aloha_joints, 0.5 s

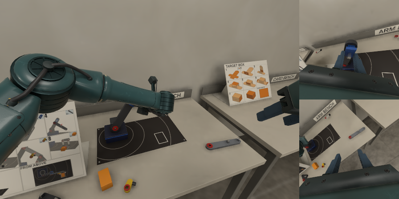R joints 70 75 -31 135 86 -101 -118, 381 -298 343, 57 3 -82, -11 -99 -11, 53. L joints 107 -5 -126 70 -121 86 -100, 639 69 226, 71 54 -44, 26 -79 -56, 27. Torso joints 412. Base. Head 0 30. Camera 120 0 545, 87 0 -50, 0 -100 0
[1.863, -0.081, -2.199, 1.228, -2.113, 1.500, -1.750, 0.24, 1.227, 1.313, -0.543, 2.360, 1.505, -1.761, -2.059, 0.48, 0.412, 0.000, 0.000, 0.000, 0.002, 0.524]

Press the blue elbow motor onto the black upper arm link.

[1.847, -0.086, -2.205, 1.175, -2.118, 1.471, -1.782, 0.00, 1.226, 1.310, -0.546, 2.357, 1.501, -1.762, -2.061, 0.48, 0.412, 0.000, 0.000, 0.000, 0.002, 0.524]
